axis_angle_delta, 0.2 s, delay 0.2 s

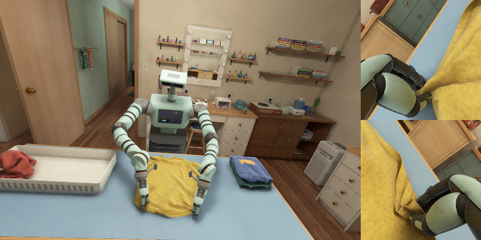R 733 -120 822, 5 1 -100, 98 21 5, 2, tips 14 35 101, 17 48 104, 3 52 104. L 773 123 813, 8 -3 -100, -94 34 -9, 2, tips 14 -36 101, 17 -49 103, 4 -51 103. Base. Camera 1287 -68 1514, -91 12 -41, 8 99 11

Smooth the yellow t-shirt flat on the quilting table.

right position: 0.0 0.0 -0.1; gripper: 1.7; thumb: -0.1 -1.1 0.3; index: 0.1 0.5 0.1; middle: 0.0 0.2 0.1
left position: 0.0 0.0 -0.1; gripper: 2.1; thumb: -0.1 1.3 0.4; index: 0.0 -0.7 0.2; middle: 0.0 -0.5 0.2
base: 0.0 0.0 0.0
